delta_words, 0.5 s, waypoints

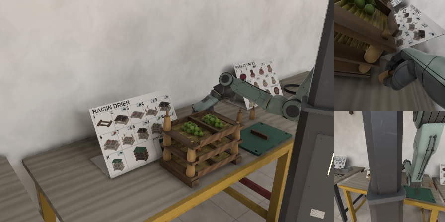R 186 707 1387, 0 100 0, -97 0 -25, 20, tips 19 34 148, 31 74 150, 8 73 150, -14 51 68. Base. Camera 782, 0 41 91, 100 -1 0

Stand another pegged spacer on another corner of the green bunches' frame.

R right 5 near 3 tipaway 0 close 15t501508499i499494499m500496498r500499500 B500500500
